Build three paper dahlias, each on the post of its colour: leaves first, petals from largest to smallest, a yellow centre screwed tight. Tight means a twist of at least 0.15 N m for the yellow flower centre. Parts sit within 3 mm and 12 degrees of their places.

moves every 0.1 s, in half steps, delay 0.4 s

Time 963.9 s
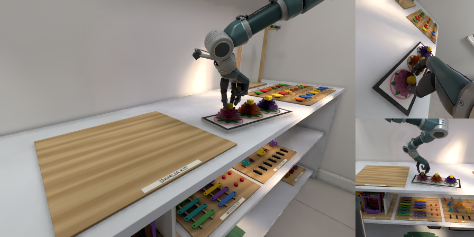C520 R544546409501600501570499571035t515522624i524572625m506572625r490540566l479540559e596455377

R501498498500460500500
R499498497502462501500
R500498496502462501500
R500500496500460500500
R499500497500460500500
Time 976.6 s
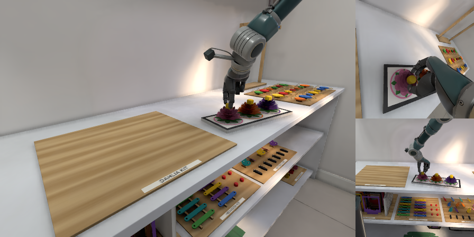C520 R544546409500600500501500600036t515521624i524572626m506572625r490540566l479539560e598436379

R499500497500466500500
R501500498500478500500
R501500498500488500500
hold
R499498497
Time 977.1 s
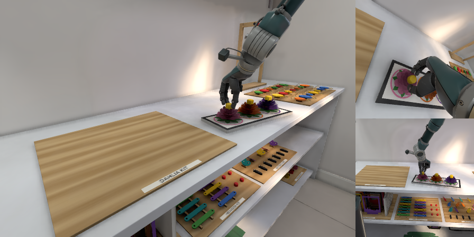C520 R544547409500600500466500594036t515521624i524572626m506572625r490540566l479539560e597429379

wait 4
R498498499
hold
hold
R499500497
hold
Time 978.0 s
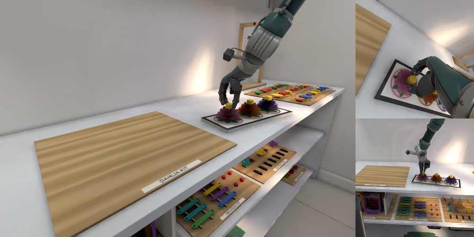C520 R544547409500600500461500592036t515521624i524572626m506572625r490540566l479539560e597429379

Rt500503500i500496500m500497500
R502498496t500505500i500494500m500495500
R503498497t500505500i500494500m500495500
Rt500505500i500494500m500494500
R501500498t500504500i500494500m500494500
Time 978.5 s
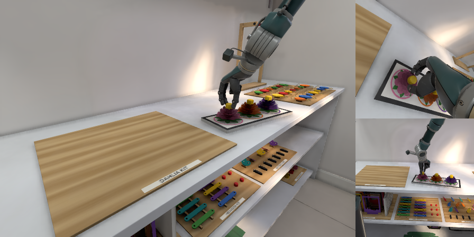C520 R543547409500600500461500592036t515522624i524572626m506572625r490540566l479539560e597429379

Rt500504500i500494500m500494500
Rt500501500i500498500m500499500
Rt500507498i499496498m500497498r500500499l500500499
Rt501514496i499494497m500494497r500500497l501500497
Rt502518494i498491496m499492496
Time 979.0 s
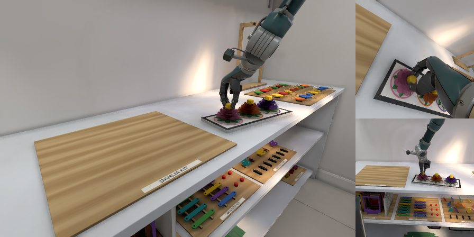C520 R544547409500600500461500592021t515527625i524563626m506564626r490540566l479539560e597429379

Ri498491497r500500497l501501497
Rm499491497r500500497l501501497
Ri499490497m500492497
Rr500500497l500500498
Rt501516495r500501497l500500498
hold
R499498497502504501500r500501497l500501498
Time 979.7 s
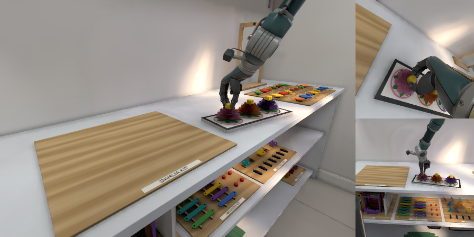C520 R544547409500600500461500592018t515530624i523562625m506563625r490540562l479539556e597429379

R499498497500510500500
R499498497500518500500
R501498498500526500500i498491498r500501499l500501499
R501498498500530500500
R501498498500530500500
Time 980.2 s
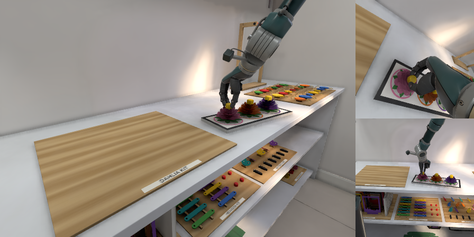C520 R544547409500600500464500593018t515530624i524562625m506563625r490541557l479540552e597429379

R502498496500530500500t503517495r499501499
R502498496501530498500
R499498497501530498500
R499498497500530500500
R499498497500530500500
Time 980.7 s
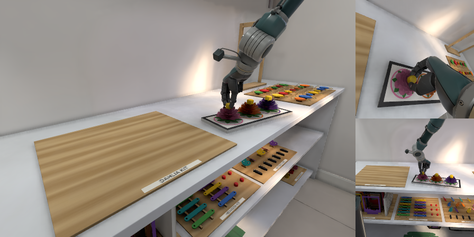C520 R544547409500600500490500599018t514529624i524561626m506563625r490542556l478541551e598433379

R501498498500528500500
R501498498500528500500
R501500498500530500500
R499500497500530500500
R499498497500530500500
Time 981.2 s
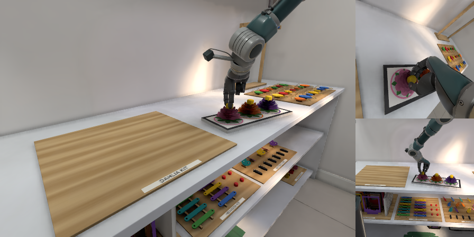C520 R544547409500600500515500599018t515529624i524561626m506563625r489542556l478541551e598439378

R501498498500530500500
R501500498501530498500
R499498497501530498500
R499498497500530500500
R501500498500530500500
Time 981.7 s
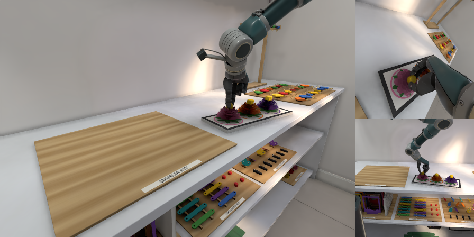C520 R544547409500600500541500591018t515529624i524561626m506563625r489542556l478541551e598446378

R501498498500530500500
R502498496500530500500
R502500496500530500500
R500500496500530500500
R500498496500530500500
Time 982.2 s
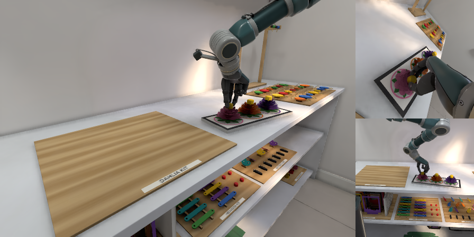C520 R544547409500600500567500574018t515529624i524561626m506563625r489542556l478541551e596455377

R500500496500530500500
R501500498500530500500
R501498498500528500500
R501498498500528500500
R501498498500530500500
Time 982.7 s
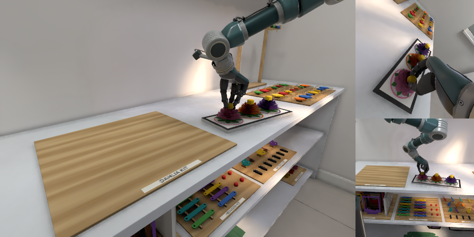C520 R544547409500600500585500553018t515530624i524561626m506563625r489542556l478541551e593461376

R501498498500530500500
R501500498500530500500t503517495i498490496r500501500
R501500498500530500500
R499498497500530500500
R499498497500530500500e487510501
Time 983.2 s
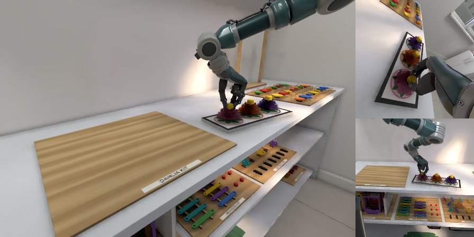C520 R544547409500600500595500531018t515530624i524561626m506563625r489542556l478541551e591466376

R499498497500530500500
R502498496501530498500
R502498496500530500500
R501498498500530500500
R501498498502530501500
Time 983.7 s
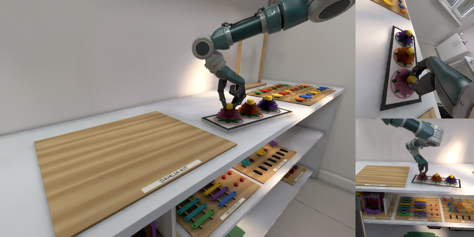C520 R544547409500600500600500500018t515530624i524561625m506563625r490543556l478541551e587470375

R499498497500528500500
R499498497500520500500
R501498498500512500500
hold
R502498496500502500500
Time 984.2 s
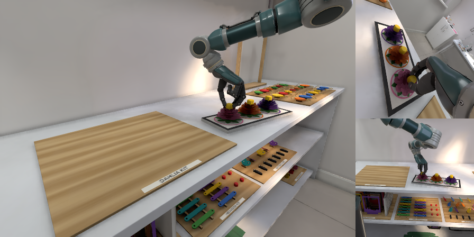C520 R544547409500600500596500473018t515530624i524561625m506563625r490543556l478541551e585474374

hold
hold
hold
hold
R502498496
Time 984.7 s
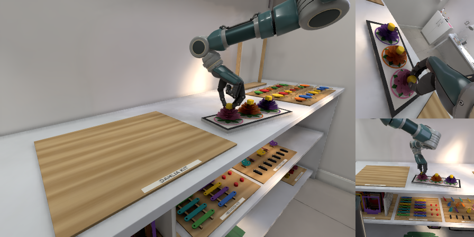C520 R544547409500600499595500468018t515529624i524561625m506563625r490543556l478541551e584475374

hold
R502498496
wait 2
Rt501509498i499495499m500496499
Rt501500500i500499500m500499500
Rt500499500i500501500m500501500
Rt500499500i500502500m500502500
Rt500499500i500503500m500503500
Rt500498500i500503500m500503500
Rt500493500i500508500m500507500r500498503l500499501
Rt500494500r500497504l501498505
Rt500497500r500498507l500499504
Ri499502500l500499503
Rr500500504l500500502
